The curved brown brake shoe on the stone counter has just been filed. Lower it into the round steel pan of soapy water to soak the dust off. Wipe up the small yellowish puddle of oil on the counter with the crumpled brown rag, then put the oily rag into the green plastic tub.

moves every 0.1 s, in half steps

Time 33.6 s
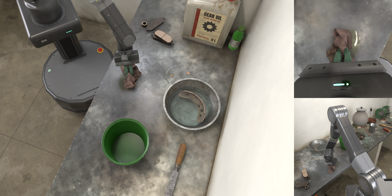C565 R473753398507590456402500483008e444608427

R466500532
R447500510
R450500489
R477500468
R508500463
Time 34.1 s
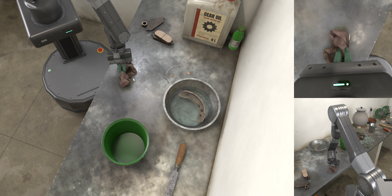C565 R464752398508590457402500482008e442607426

R535502474
R550500495
R540500522
R519502541
R486500540
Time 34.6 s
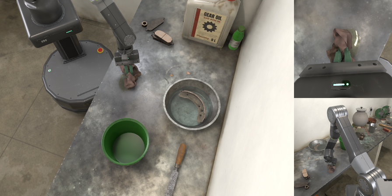C565 R473753398507590456402500483008e445608427

R459500528
R448500503
R453500482
R484502465
R516500464
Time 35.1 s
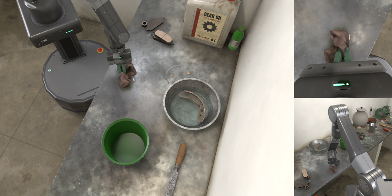C565 R464753397508590457402500482008e442607425

R540500479
R549500501
R535500527
R510502543
R478500538
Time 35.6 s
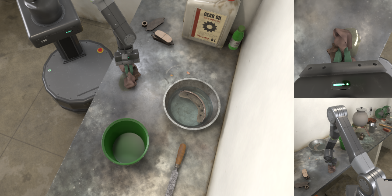C565 R473753399507590456402500483008e445608428

R455500520
R451500482
R460500449
R475502434
R490500439
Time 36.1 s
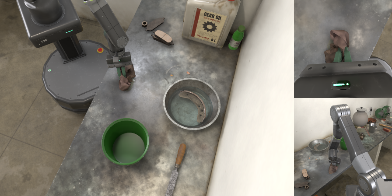C565 R464753392508590457402500482008e440607422

R517500455
R539500473
R549500501
R543500527
R513500542
